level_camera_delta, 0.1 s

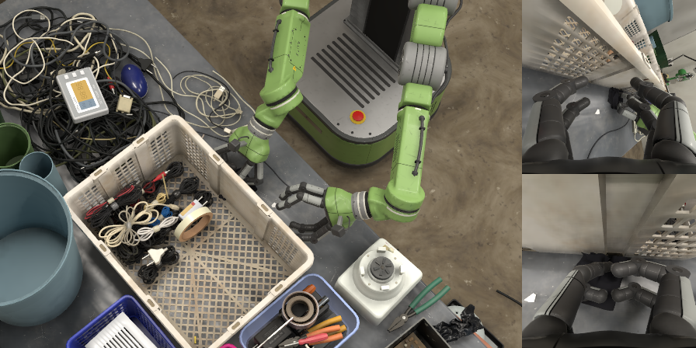R -61 1780 774, -49 69 -53, -73 0 68, 0, tips 0 0 147, 18 11 108, -18 11 108, -18 -11 108. L 80 1704 664, -93 38 0, -31 -77 56, 60, tips 18 38 147, 18 -38 147, -18 -38 146, -18 38 146. Camera 1795, 1 91 41, 100 -1 0

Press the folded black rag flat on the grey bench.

R500501502t500500500i500500500m500500500r500500500 Lt500500500i500500500m500500500r500500500
